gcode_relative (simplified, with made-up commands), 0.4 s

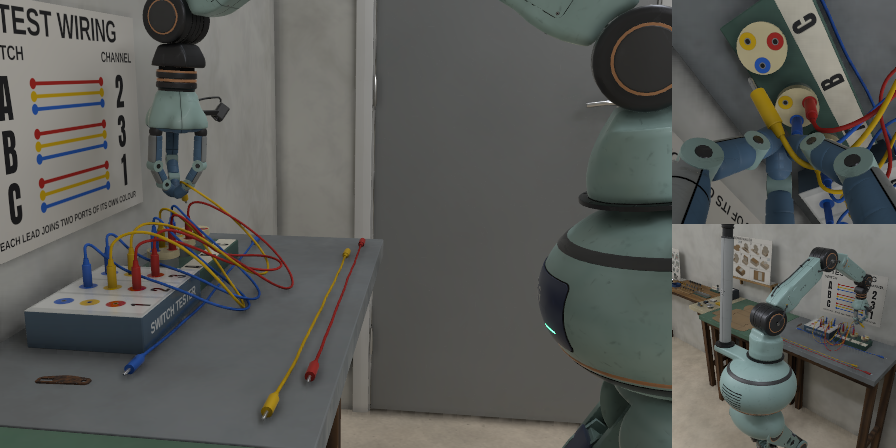R 608 -118 131, 5 0 -100, -49 87 -3, 0, tips 0 -10 146, 1 6 146, -5 -1 145. Base. Camera 224 885 308, 13 -97 -22, -99 -14 0

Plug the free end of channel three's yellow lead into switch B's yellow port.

G91 G1 X-8.3 Y-5.2 Z-3.9 A0.0 B0.0 C0.0 S5.4
